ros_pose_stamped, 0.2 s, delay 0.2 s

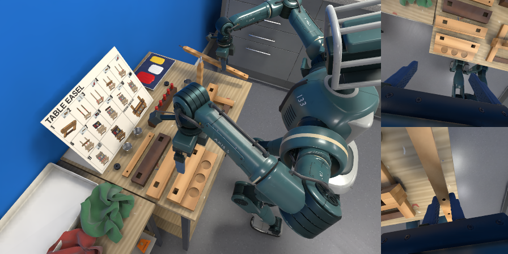R 453 -250 90, -14 0 -99, 0 -100 0, 22. L 375 373 318, 0 0 -100, 0 -100 0, 110. Base. Camera 248 690 921, 21 -53 -82, -92 -39 1
right_pose: {position: {x: 0.4531, y: -0.2501, z: 0.0897}, orientation: {x: -0.997, y: 0.001, z: 0.073, w: 0.001}}
right_gripper: {position: 0.0217}
left_pose: {position: {x: 0.3749, y: 0.3735, z: 0.3184}, orientation: {x: -1.000, y: -0.001, z: 0.000, w: 0.000}}
left_gripper: {position: 0.1100}
base: {forward: 0.0000, left: 0.0000, turn_left: 0.000}

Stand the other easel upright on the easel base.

right_pose: {position: {x: 0.4526, y: -0.2428, z: 0.1326}, orientation: {x: -0.998, y: 0.003, z: -0.070, w: -0.001}}
right_gripper: {position: 0.0000}
left_pose: {position: {x: 0.3748, y: 0.3735, z: 0.3184}, orientation: {x: -1.000, y: -0.001, z: 0.000, w: 0.000}}
base: {forward: -0.0001, left: 0.0000, turn_left: 0.000}
